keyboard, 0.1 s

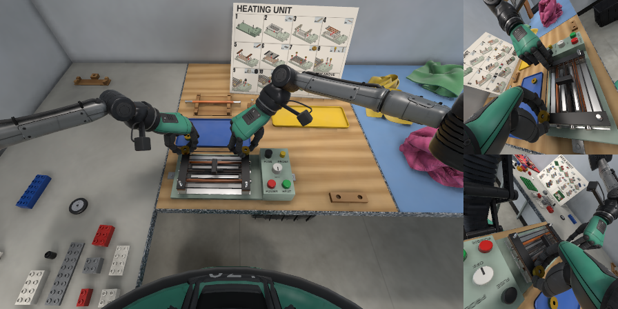R 41 495 360, 0 100 1, -89 0 -45, 17, tips 16 31 124, 24 62 125, 6 64 125, -10 43 56, -22 42 51. L -137 494 364, -1 100 -1, -89 -1 -46, 18, tips 16 -30 124, 24 -64 125, 6 -62 125, -10 -43 56, -22 -42 51. Base. Head 0 52. Camera 1363, 0 82 57, 100 0 0

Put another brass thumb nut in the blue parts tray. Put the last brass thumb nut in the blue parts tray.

R> q9 x15 L> s1 q8 x15
